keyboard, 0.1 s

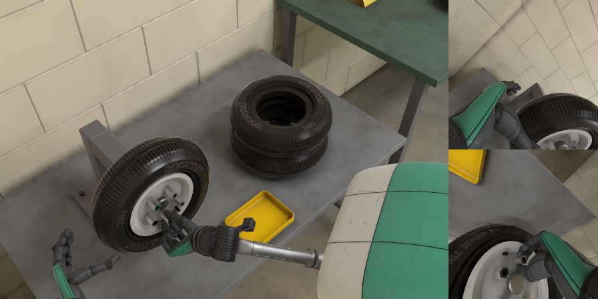R -170 980 671, -65 0 76, -24 95 -21, 10, tips 14 33 124, 25 59 126, 6 59 125, -10 40 65, -21 39 58. L -329 934 576, 48 1 88, 88 -1 -48, 96, tips 15 21 118, 21 -115 119, 4 -115 120, -13 -116 117, -28 -113 96. Base. Camera 1208, -3 74 67, 100 4 0

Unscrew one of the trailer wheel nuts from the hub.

R> f1 x10 ring 0 0 -2
